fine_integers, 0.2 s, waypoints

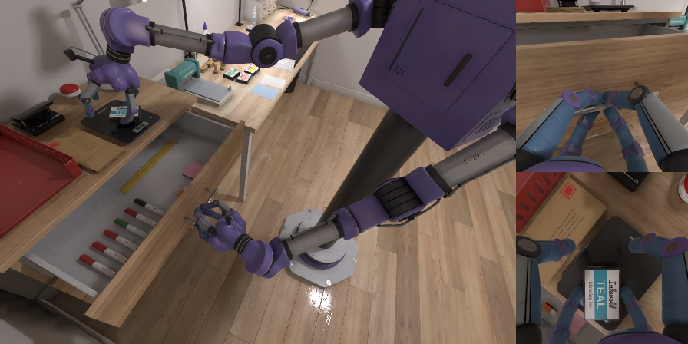R 868 -475 983, 41 -8 -91, -77 -57 -29, 107, tips 0 -68 178, 69 0 179, 1 59 180, -59 -1 180. L 697 -95 790, 38 -90 -21, -60 -41 69, 14, tips 0 14 177, 10 0 178, -1 -19 178, -19 -2 177. Camera 767 313 1493, -35 -54 -77, -89 44 10
86759,-47488,98312,-26050,13957,-6178,10727,0,-6819,17846,6870,0,17882,101,5867,18019,-5869,-104,18019,69730,-9471,79012,18258,-3595,8421,1359,0,1410,17684,1020,-10,17805,-99,-1909,17772,-1929,-247,17710

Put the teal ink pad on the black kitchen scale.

87435,-48285,97817,-25613,14951,-6414,10436,0,-6836,17846,6902,-1,17885,-87,5573,17985,-5578,84,17985,69655,-9281,79024,18279,-3577,8445,0,200,305,16976,-780,-992,16604,713,-12,16574,-824,1049,17105
